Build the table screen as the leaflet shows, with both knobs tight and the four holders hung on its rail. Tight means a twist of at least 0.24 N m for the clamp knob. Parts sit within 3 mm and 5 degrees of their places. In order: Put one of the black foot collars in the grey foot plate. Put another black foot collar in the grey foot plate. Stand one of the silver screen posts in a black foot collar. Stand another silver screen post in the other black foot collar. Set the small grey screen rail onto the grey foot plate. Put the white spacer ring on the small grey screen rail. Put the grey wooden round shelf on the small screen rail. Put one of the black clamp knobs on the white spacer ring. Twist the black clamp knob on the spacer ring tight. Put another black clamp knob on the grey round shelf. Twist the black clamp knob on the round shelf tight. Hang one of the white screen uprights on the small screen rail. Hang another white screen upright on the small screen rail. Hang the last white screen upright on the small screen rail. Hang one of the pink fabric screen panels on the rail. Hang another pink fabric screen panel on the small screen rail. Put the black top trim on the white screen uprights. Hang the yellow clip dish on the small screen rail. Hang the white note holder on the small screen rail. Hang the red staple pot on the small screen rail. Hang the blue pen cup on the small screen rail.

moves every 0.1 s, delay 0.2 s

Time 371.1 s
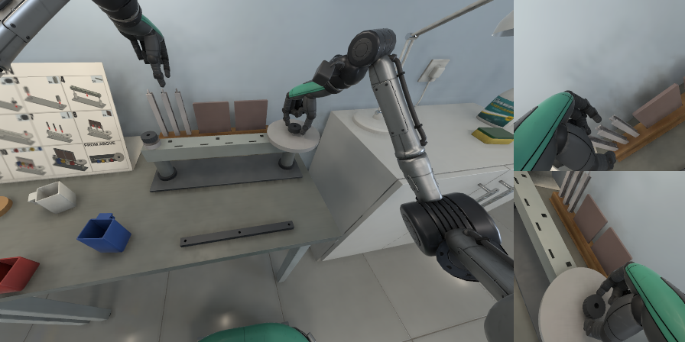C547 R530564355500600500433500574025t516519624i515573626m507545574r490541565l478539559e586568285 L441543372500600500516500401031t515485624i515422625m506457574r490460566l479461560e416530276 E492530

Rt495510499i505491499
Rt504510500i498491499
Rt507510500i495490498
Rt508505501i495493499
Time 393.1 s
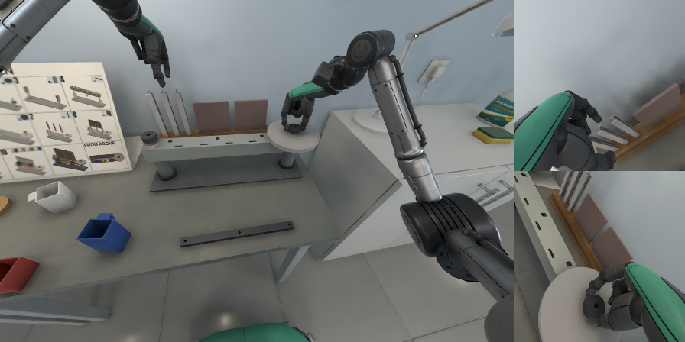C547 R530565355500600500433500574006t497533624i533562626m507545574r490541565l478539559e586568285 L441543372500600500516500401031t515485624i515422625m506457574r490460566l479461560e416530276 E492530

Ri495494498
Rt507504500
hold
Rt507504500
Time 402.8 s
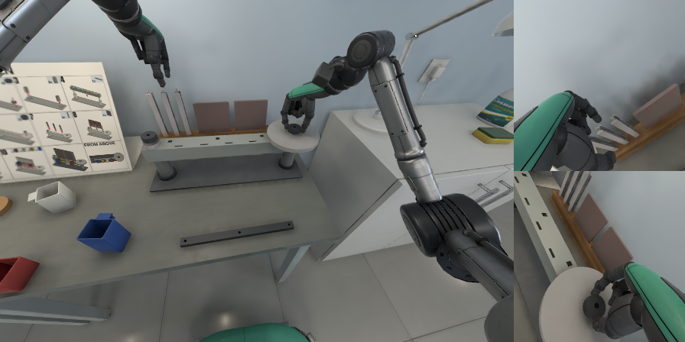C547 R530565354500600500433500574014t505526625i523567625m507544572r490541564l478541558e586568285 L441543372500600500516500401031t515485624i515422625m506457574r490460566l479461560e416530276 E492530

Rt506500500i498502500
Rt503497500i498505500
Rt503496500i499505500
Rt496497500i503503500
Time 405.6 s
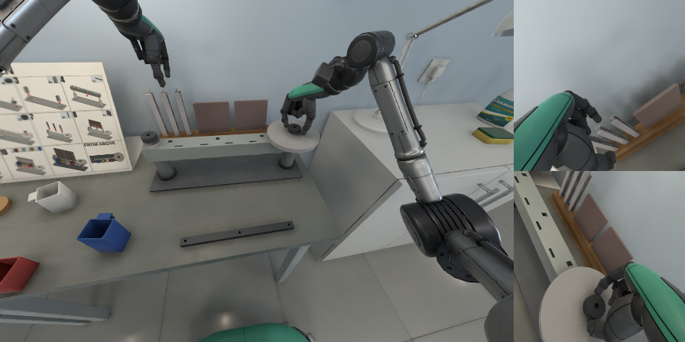C547 R530565354500600500433500574023t506521625i523573625m507544572r490541564l478541558e586568285 L441543372500600500516500401031t515485624i515422625m506457574r490460566l479461560e416530276 E492530

Rt505510500i496491498
Rt507509500i494491498
Rt508505500i495493498
Rt508503500i495494498
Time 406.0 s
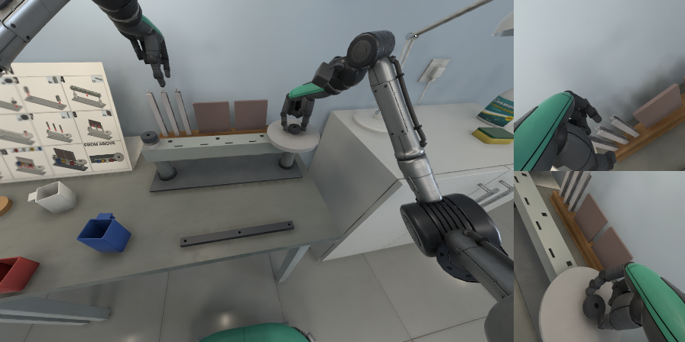C547 R530565354500600500433500574007t496531624i534563625m507544572r490541564l478541558e586568285 L441543372500600500516500401031t515485624i515422625m506457574r490460566l479461560e416530276 E492530

Rt509503500i493495498
Rt510502500i492496498
Rt512503499i491496498
Rt513504499i491495498
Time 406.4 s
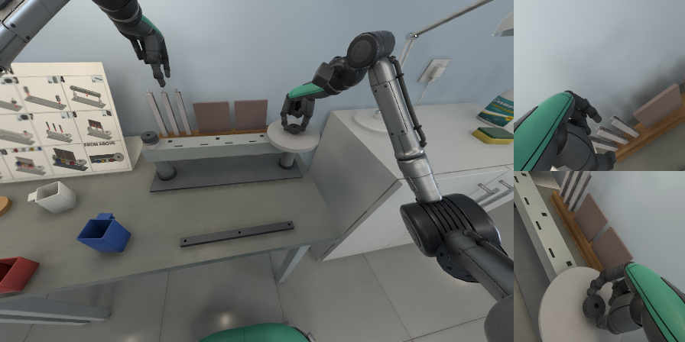C547 R530565355500600500433500574008t500531624i531564625m507544572r490541564l478541558e586568285 L441543372500600500516500401031t515485624i515422625m506457574r490460566l479461560e416530276 E492530

Rt512505498i491494498
Rt512507498i493493498
hold
Rt506498500i498502500
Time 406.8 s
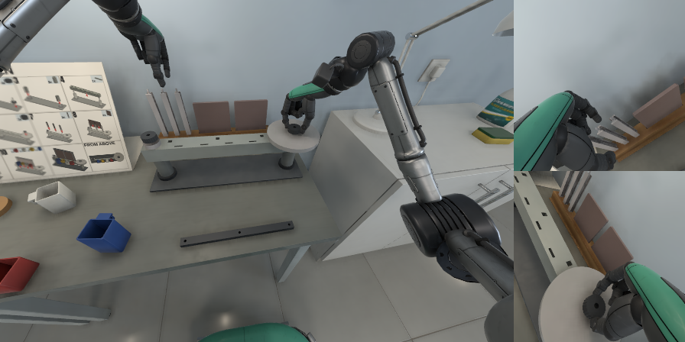C547 R530565354500600500433500574016t509526625i520568625m507544572r490541564l478541558e586568285 L441543372500600500516500401031t515485624i515422625m506457574r490460566l479461560e416530276 E492530

Rt504495500i498505500
hold
Rt495497500i505503500
Rt485502500i513498500
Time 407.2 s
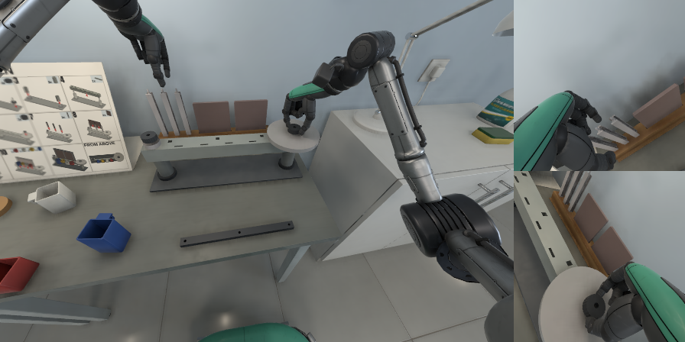C547 R530565354500600500433500574020t515522625i515571625m507544572r490541564l478541558e586568285 L441543371500600500516500401031t515485624i515422625m506457574r490460566l479461560e416530276 E492530

Rt480507500i518493500
Rt484510499i515491500
Rt494510499i507491499
Rt503510500i498491499
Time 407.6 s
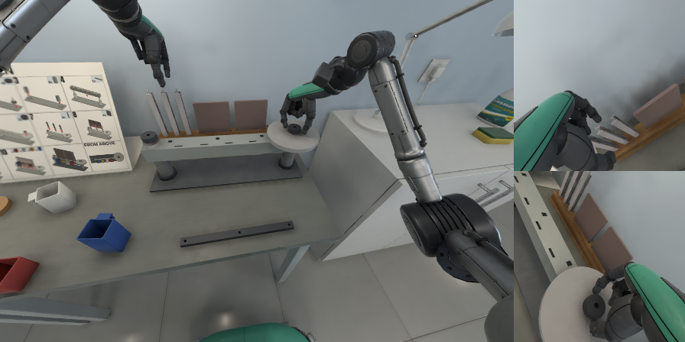C547 R530565354500600500433500574020t502522625i527571625m507544572r490541564l478541558e586568285 L441543372500600500516500401031t515485624i515422625m506457574r490460566l479461560e416530276 E492530

Rt507510500i494491498
Rt508505501
Ri495495499
Rt508502500i494496498
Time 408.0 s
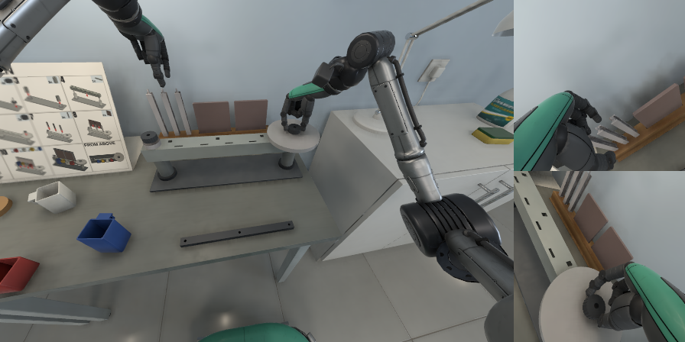C547 R530565354500600500433500574005t497533624i533562625m507544572r490541564l478541558e586568285 L441543372500600500516500401031t515485624i515422625m506457574r490460566l479461560e416530276 E492530

Rt510502499i493496498
Rt512501499i492497498
Rt513502499i491497498
Rt514503499i490496498
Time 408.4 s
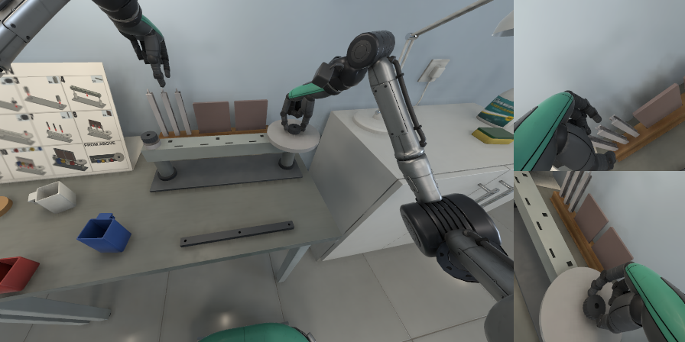C547 R530565354500600500433500574007t499532624i530563625m507544572r490541564l478541558e586569285 L441543372500600500516500401031t515485624i515422625m506457574r490460566l479461560e416530276 E492530

Rt514505499i491495498
Rt514506499
Rt510497501i497502501
Rt508494501i498505501
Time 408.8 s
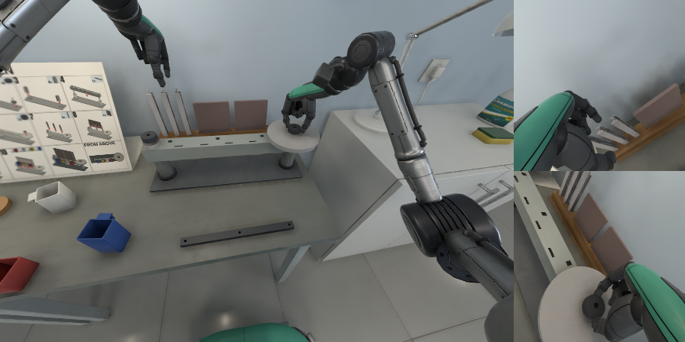C547 R530565355500600500433500574014t507527624i517568625m507544572r490541564l478541558e586568285 L441543372500600500516500401031t515485624i515422625m506457574r490460566l479461560e416530276 E492530

Rt507493501i499506501
Rt499496500i502504500
Rt489499500i510500500
Rt482505500i517495500
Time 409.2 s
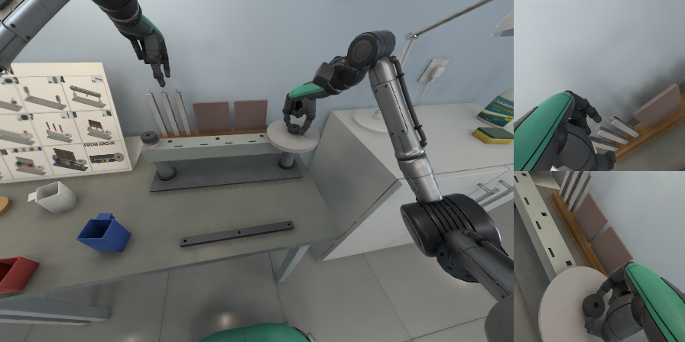C547 R530565354500600500433500574022t516522625i514572626m507544572r490541564l478541558e586568285 L441543371500600500516500401031t515485624i515422625m506457574r490460566l479461560e416530276 E492530

Rt481509499i517491499
Rt490510499i510491499
Rt499510500i501491499
Rt506510501i495491499
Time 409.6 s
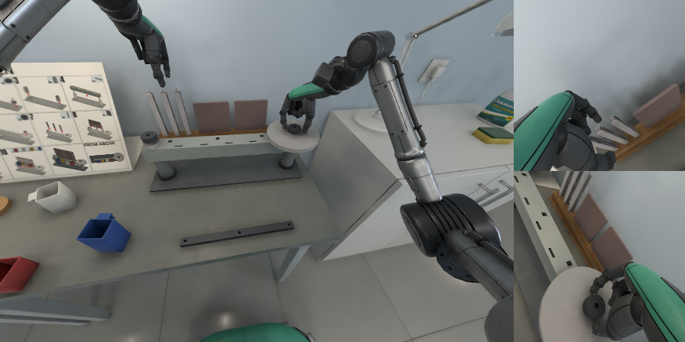C547 R530565354500600500433500574020t502522625i528571626m507544572r490541564l478541558e586568285 L441543372500600500516500401031t515485624i515422625m506457574r490460566l479461560e416530276 E492530

Rt507509500i494491498
Rt507505501i495494499
Rt508503500i495495498
Rt509503499i493496498
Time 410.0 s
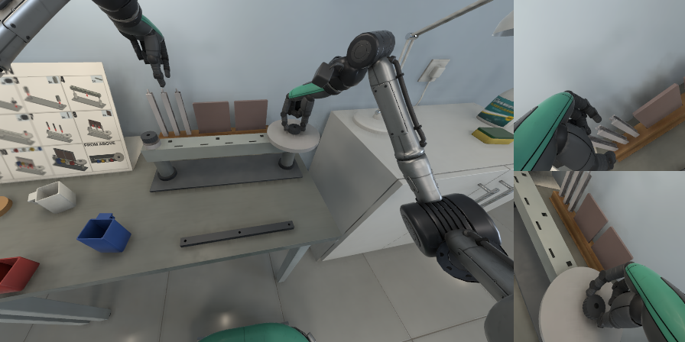C547 R530565354500600500433500574005t498533625i532562625m507544572r490541564l478541558e586568285 L441543372500600500516500401031t515485624i515422625m506457574r490460566l479461560e416530276 E492530

Rt511502499i492497498
Rt512502499i491497498
Rt513503499i491496498
Rt514504499i491495498
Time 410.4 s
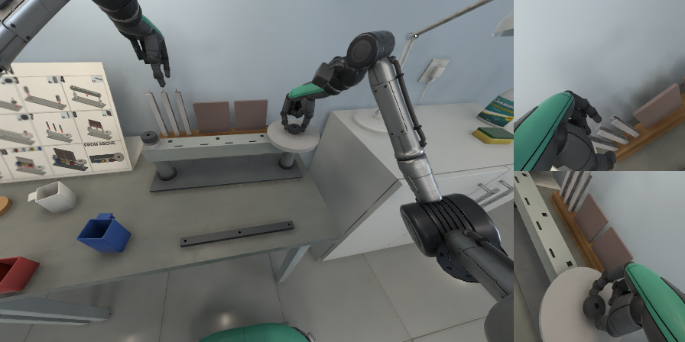C547 R530565354500600500433500574009t500530624i527565625m507544572r490541564l478541558e586568285 L441543372500600500516500401031t515485624i515422625m506457574r490460566l479461560e416530276 E492530

Rt514506499
Rt513507499i497493499
Rt508503500i499496500
Rt508496500i499502500
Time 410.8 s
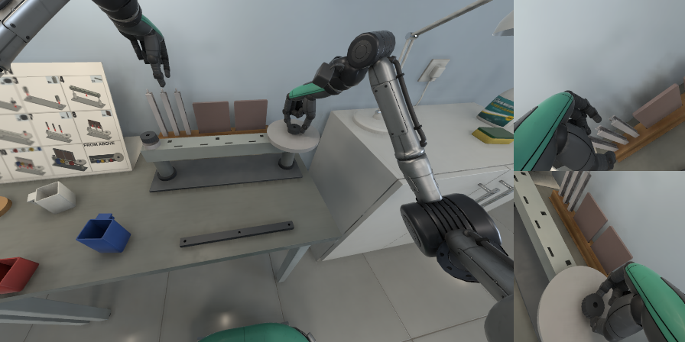C547 R530565355501600500433500574014t508527624i516568625m507544572r490541564l478541558e586568285 L441543371500600500516500401031t515485624i515422625m506457574r490460566l479461560e416530276 E492530

Rt507492501i499506500
hold
Rt501497500
R500500500t499499500
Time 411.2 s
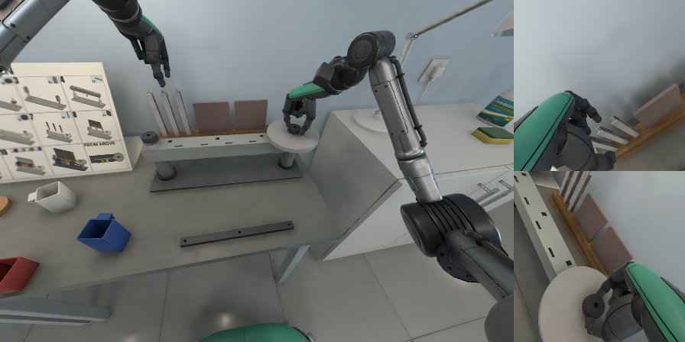C547 R530565355500600500433500574022t516521625i514572625m507544572r490541564l478541558e586568285 L441543371500600500516500401031t515485624i515422625m506457574r490460566l479461560e416530276 E492530

Ri501501500
Rt501500500i501500500
Rt500500499m500500501r500500501
Rt499500500m499499503r500499502l500498502
Rt499500500
Rt499505500i500495500
hold
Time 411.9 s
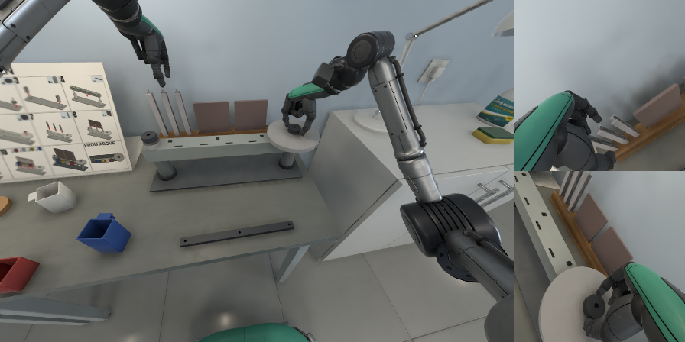C547 R530565355500600500433500574025t516519624i515574625m506544573r490541565l478540558e586568285 L441543372500600500516500401031t515485624i515422625m506457574r490460566l479461560e416530276 E492530

Rt500505500
Rt500499500i500495500
Rt500499500
Rt500501500i500499500
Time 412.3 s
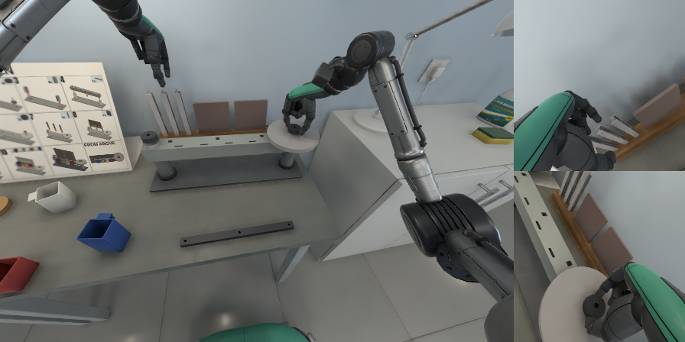C547 R530565355500600500433500574019t515523625i515570625m506543574r490540566l478539560e586568285 L441543372500600500516500401031t515485624i515422625m506457574r490460566l479461560e416530276 E492530

Rt502517496i502486496m500501499r500501499l501500499
Rt503533489i504470488m500500497r500500497l501500497
Rt505544480i507460479
Ri508461480m500500497r500500497l501500497
Rt505543480i508460480m500500497r500500497l501501497
Rm500500497r500500497
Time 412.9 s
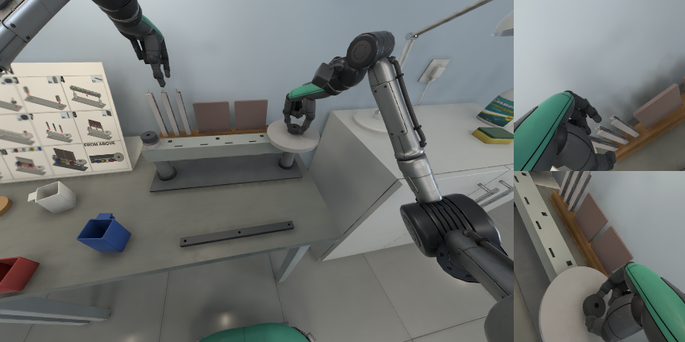C547 R530565355500600500433500574015t515525624i515567625m506543572r490540563l479539557e586569285 L441543372500600500516500401031t515485624i515422625m506457574r490460566l479461560e416530276 E492530

Rm500500497r500500497l500500498
Rm500500497r500501497l500500498
hold
Rm500500497r500501498l500501498
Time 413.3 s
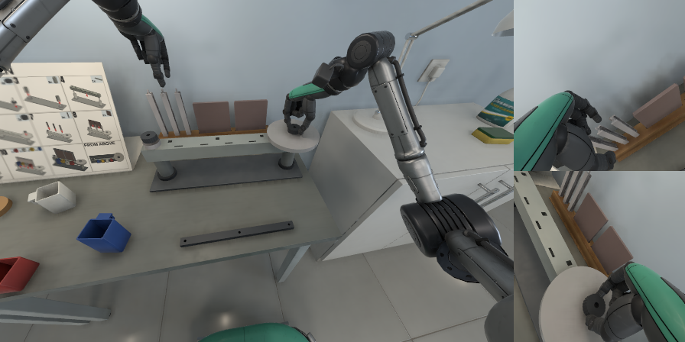C547 R530565355500600500433500574014t516526624i515567625m506543568r490540560l479540554e586569285 L441543372500600500516500401031t515485624i515422625m506457574r490460566l479461560e416530276 E492530

hold
hold
Rm500501498r499501499l500501499
hold
hold
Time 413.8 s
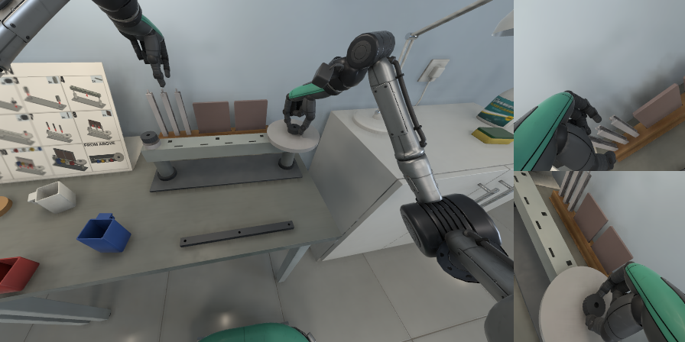C547 R530565355500600500433500574015t516526624i515567625m506543564r490541557l479540552e586569285 L441543372500600500516500401031t515485624i515422625m506457574r490460566l479461560e416530276 E492530

Rm500501500r500502499l500501500
hold
hold
R500499499
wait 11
R500499500500502500500
R500499500500503500500
R500499500500504500500
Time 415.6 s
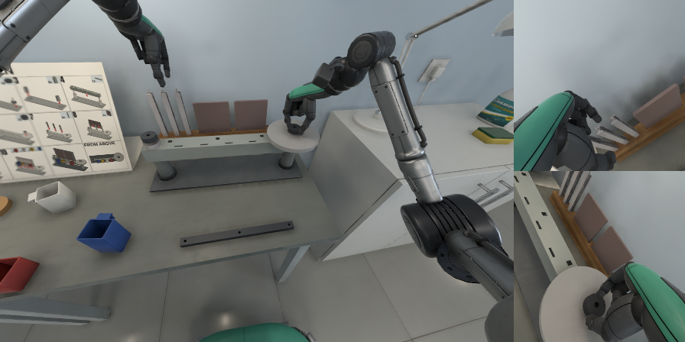C547 R530565354500600500433500574015t516526624i515568625m506545563r490543556l478542551e586569285 L441543372500600500516500401031t515485624i515422625m506457574r490460566l479461560e416530276 E492530

R500499500500504500500
R500499500500504500500
R500499500500504500500
R500499500500504500500
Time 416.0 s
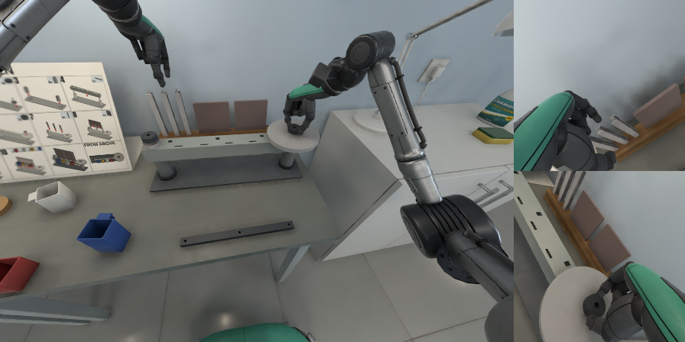C547 R530565354500600500437500578015t515526624i515568625m506545563r490543556l478542551e586569285 L441543372500600500516500401031t515485624i515422625m506457574r490460566l479461560e416530276 E492530

R500499500500504500500
R500499500500504500500
R500499500500503500500
R500499500500502500500
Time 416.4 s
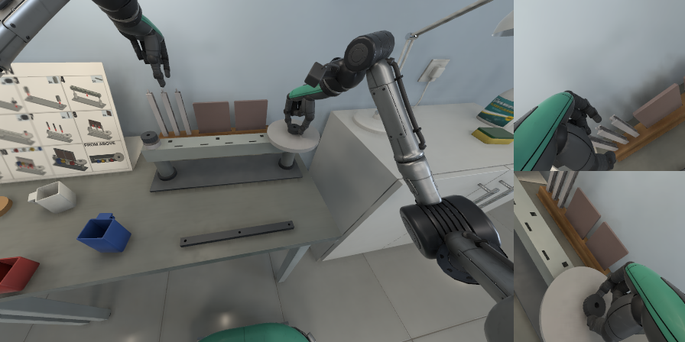C547 R530565354500600500442500581015t513526624i516567625m506545563r490543556l478542551e586569285 L441543372500600500516500401031t515485624i515422625m506457574r490460566l479461560e416530276 E492530

R500499500500502500500t509542480
hold
R500499500500502500500
hold
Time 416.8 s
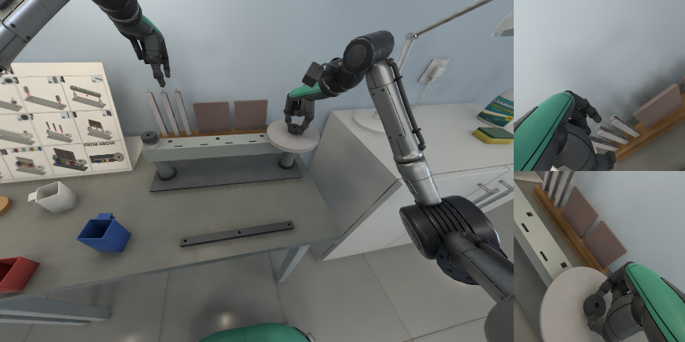C547 R530565354500600500444500583015t513526624i516567625m506545563r490543556l478542551e586569285 L441543372500600500516500401031t515485624i515422625m506457574r490460566l479461560e416530276 E492530

R500500500500500500500
hold
Rt511542480i507460480
hold
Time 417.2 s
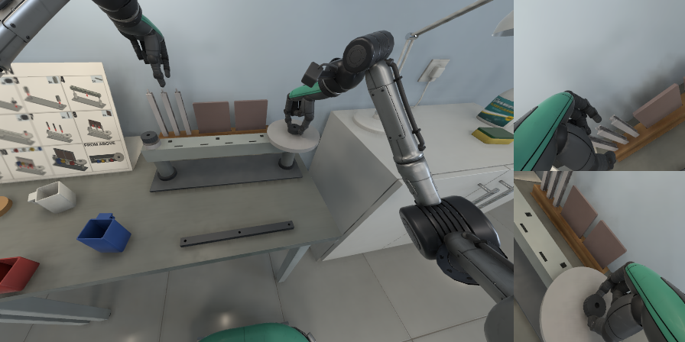C547 R530565354500600500445500583015t512526624i516567625m506545563r490543556l478542551e586569284 L441543372500600500516500401031t515485624i515422625m506457574r490460566l479461560e416530276 E492530

hold
Rt509537484i506465484
Rt504516496i502484496
Rt500499500i500501500
Rt500499500i500501500
Rt501499500i500502500
Rt501499500i500502500
Rt501496500i500504500m500500501
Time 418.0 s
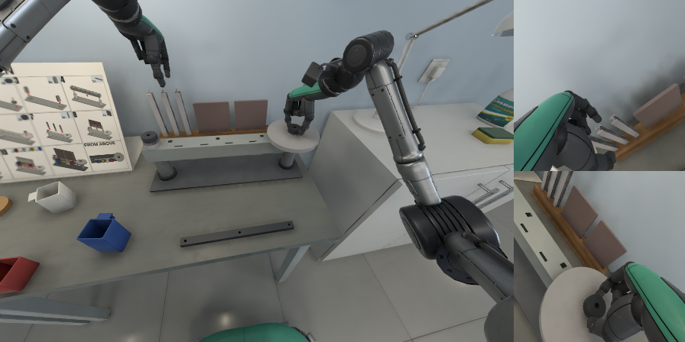C547 R530565354500600500444500583018t512524624i516569625m506545563r490543556l478542551e586569285 L441543372500600500516500401031t515485624i515422625m506457574r490460566l479461560e416530276 E492530

Rt502489500i500510500m500499505r500499502l500500503
R500499499i500510500m500498507r500498506l501498505
Rt501494500i500505500m500499508r500498504l501497506
Rm500500506r500498506l500499503
Rr500499505l500500502
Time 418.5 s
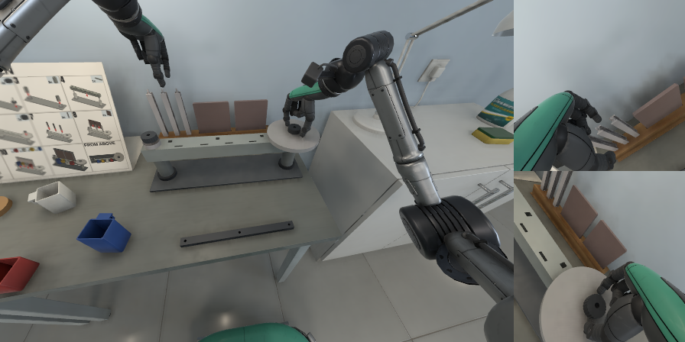C547 R530565354500600500445500583032t514514624i516579625m506544568r490542558l478541554e586569284 L441543372500600500516500401031t515485624i515422625m506457574r490460566l479461560e416530276 E492530

Rm500500502l500500502
Ri499500500r500500502
hold
Rl500500501
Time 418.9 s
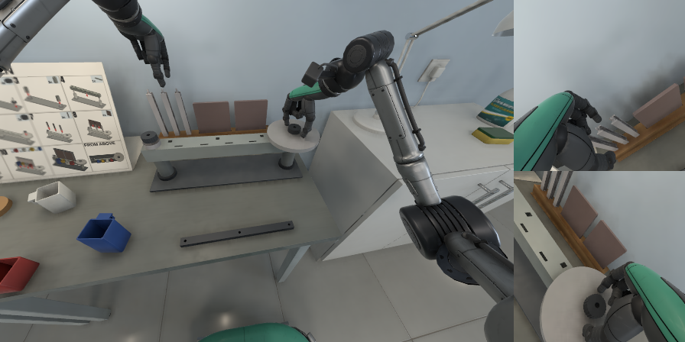C547 R530565354500600500445500583034t515513624i516580625m506544574r490540565l478540558e586569284 L441543372500600500516500401031t515485624i515422625m506457574r490460566l479461560e416530276 E492530

hold
hold
hold
Rl501499500
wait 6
R500500500500499500500
R500500500500497500500
R500499500500497500500
R500499500500497500500
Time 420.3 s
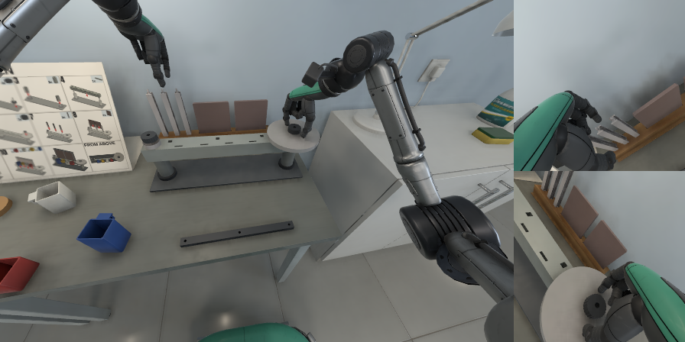C547 R530565354500600500444500583034t515513624i515580625m506543574r490540566l479539559e586569284 L441543372500600500516500401031t515485624i515422625m506457574r490460566l479461560e416530276 E492530

R500499500500497500500
R500499499500497500500
R500499499500497500500
R500500500500497500500
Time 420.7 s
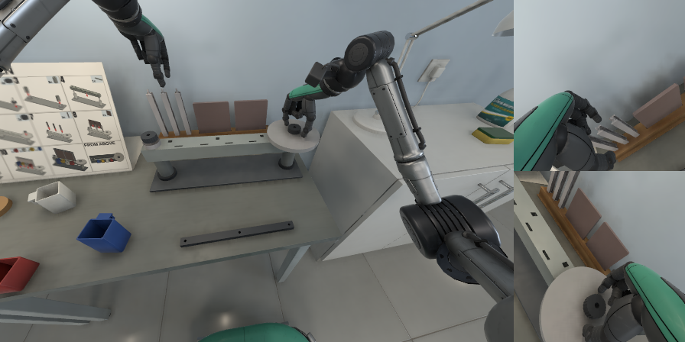C547 R530565354500600500441500580034t515513624i515580625m506543574r490540566l479539559e586569285 L441543372500600500516500401031t515485624i515422625m506457574r490460566l479461560e416530276 E492530

R500500500500497500500
R500499500500497500500
R501499500500497500500
R501499500500497500500
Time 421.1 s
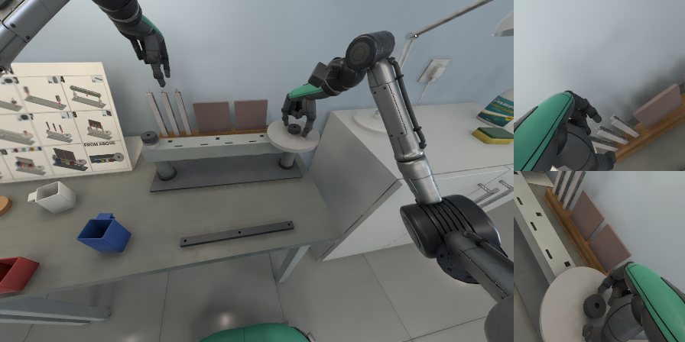C547 R530565354500600500437500578034t515513624i515580625m506543574r490540566l479539559e586569285 L441543372500600500516500401031t515485624i515422625m506457574r490460566l479461560e416530276 E492530

hold
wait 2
Rt500505500i500495500
hold
Rt500505500i500495500
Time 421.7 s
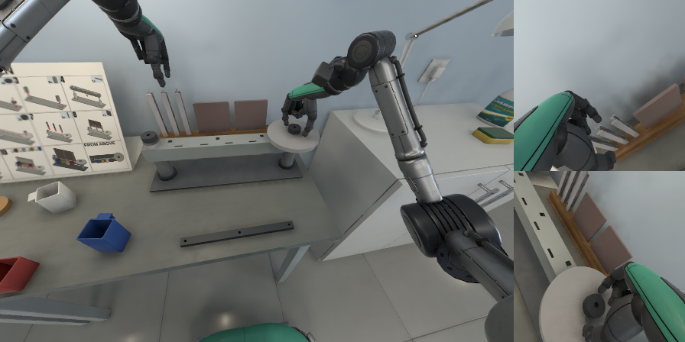C547 R530565354500600500434500575034t515513624i515580625m506543574r490540566l479539559e586569285 L441543372500600500516500401031t515485624i515422625m506457574r490460566l479461560e416530276 E492530

Rt500504500i500495500
Rt500504500i500495500
Rt500504500i500495500
Rt500504500i500495500
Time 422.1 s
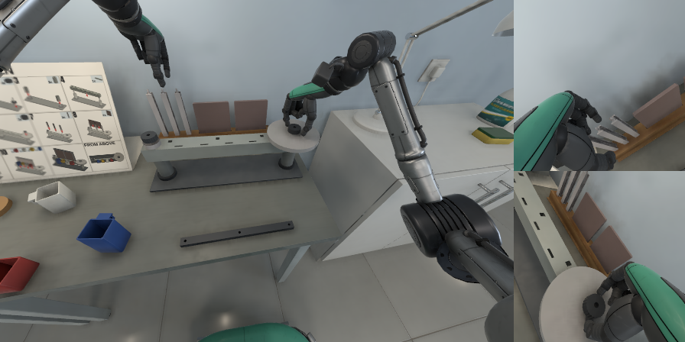C547 R530565354500600500434500575025t515518624i515574625m506543574r490540566l479539559e586569285 L441543372500600500516500401031t515485624i515422625m506457574r490460566l479461560e416530276 E492530

Rt500504500i500495500
Rt500504500i500499500
Rt500501500
Rt501510498i502487497m500500499r500500499l500501499
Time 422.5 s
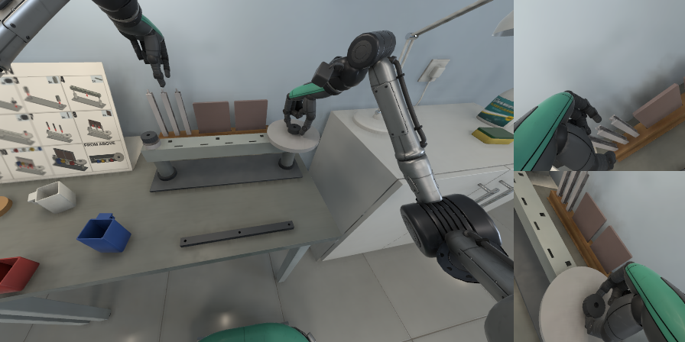C547 R530565354500600500434500575018t515523624i515570626m506543574r490540566l479539559e586569285 L441543372500600500516500401031t515485624i515422625m506457574r490460566l479461560e416530276 E492530

Rt502521494i504475492m500500497r500500497l500500498
Rt503530489i505468487l501500497
Rm500500497r500500497l501500497
Rm500500497r500500497
Rt502529490m500500497r500500497l500500498
Rm500500497r500500497l500500498
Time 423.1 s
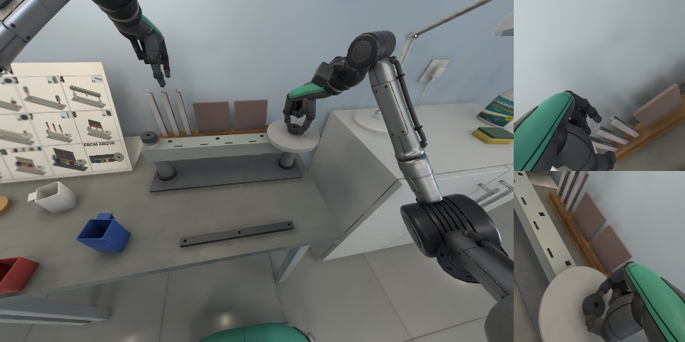C547 R530565354500600500434500576015t516526624i516568625m506543570r490540562l479539556e586569285 L441543371500600500516500401031t515485624i515422625m506457574r490460566l479461560e416530276 E492530

hold
Rm500500497r500501497l500501498
R499499499500500500500
R499500499500502500500m500500497l500501498
R499500499500504500500
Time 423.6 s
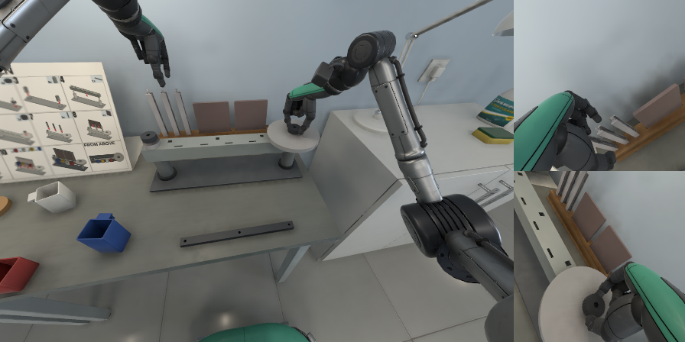C547 R530565354500600500434500576015t516525624i516568625m506544566r490540559l479540553e586569285 L441543372500600500516500401031t515485624i515422625m506457574r490460566l479461560e416530276 E492530

R500500499500505500500m500501498r499501499l500501499
R500500499500505500500
R500500499500505500500
R500500499500505500500t505529490m500501500r500502499
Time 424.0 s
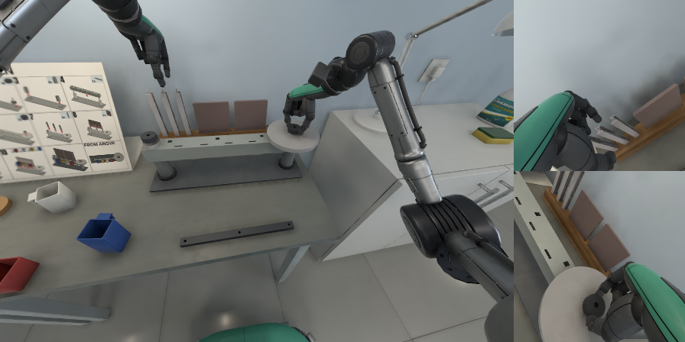C547 R530565354500600500438500579015t515526624i516568625m506544563r490541557l479541551e586569285 L441543372500600500516500401031t515485624i515422625m506457574r490460566l479461560e416530276 E492530

R500500499500504500500
R500500500500504500500
R500500500500505500500
R500500500500505500500
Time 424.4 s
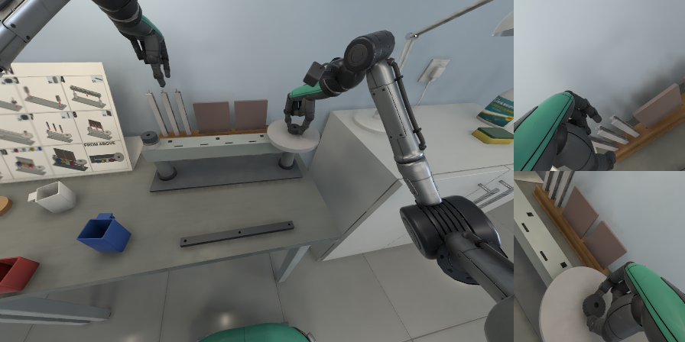C547 R530565354500600500444500583015t513526624i517568625m506545563r490543556l478541551e586569284 L441543372500600500516500401031t515485624i515422625m506457574r490460566l479461560e416530276 E492530

R500500500500505500500
R500500499500505500500t508529490i503470488
R501500499500505500500
R501500499500505500500
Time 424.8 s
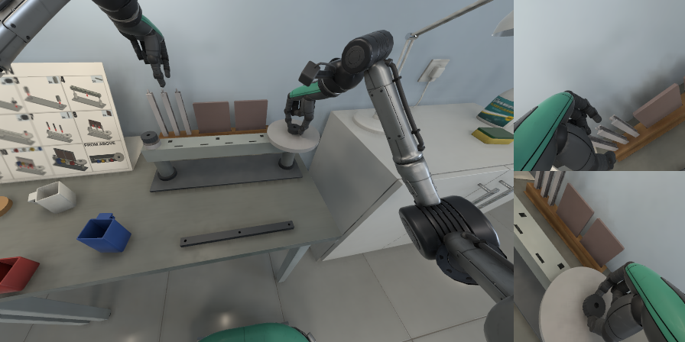C547 R530565355499600500449500586015t512526624i517567625m506545563r490543556l478541551e586570285 L441543372500600500516500401031t515485624i515422625m506457574r490460566l479461560e416530276 E492530

R501500500500506500500t511529489
R501500500500505500500
R501500500500504499500
hold
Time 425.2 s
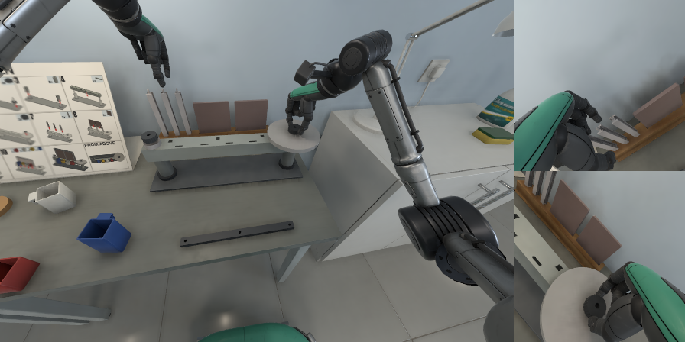C547 R530565354499600500455500589015t511526624i515567625m506545563r490543556l478541551e586570284 L441543372500600500516500401031t515485624i515422625m506457574r490460566l479461560e416530276 E492530

R501499499500502500500
R501499499500503500500
R501500499500503500500
hold
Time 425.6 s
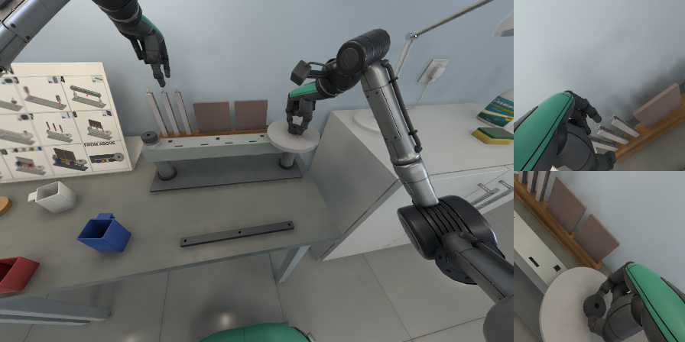C547 R530565354500600500458500591015t512526624i515567625m506545563r490543556l478541551e586570285 L441543372500600500516500401031t515485624i515422625m506457574r490460566l479461560e416530276 E492530

R501499499500502500500t511530490
R501499499500503500500
R500500499500503500500t512530489
hold
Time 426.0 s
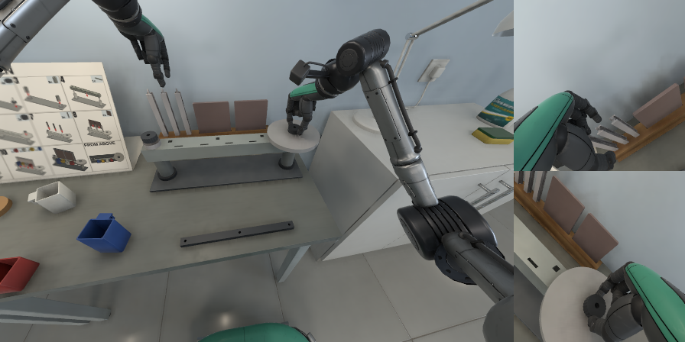C547 R530565354500600500460500592015t512526624i516567625m506545563r490543556l478541551e586570284 L441543372500600500516500401031t515485624i515422625m506457574r490460566l479461560e416530276 E492530

R500500499500502500500
R500500499500503500500
R500500499500505500500
R500500499500506500500
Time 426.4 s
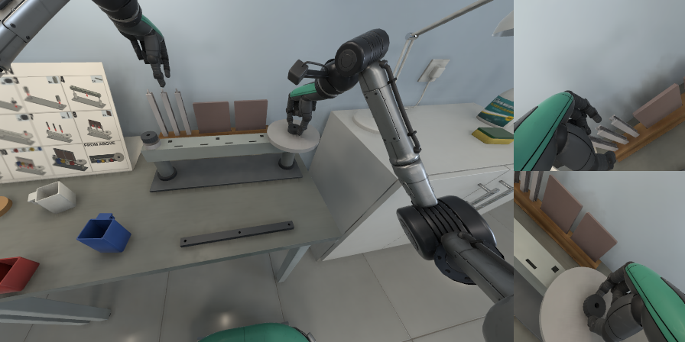C547 R530565354500600500462500592015t512526624i516567625m506545563r490543556l478541551e585570285 L441543372500600500516500401031t515485624i515422625m506457574r490460566l479461560e416530276 E492530

R500499499500506500500t513530489i504471489
R500499499500505500500
R500500499500505500500
R500500499500506500500
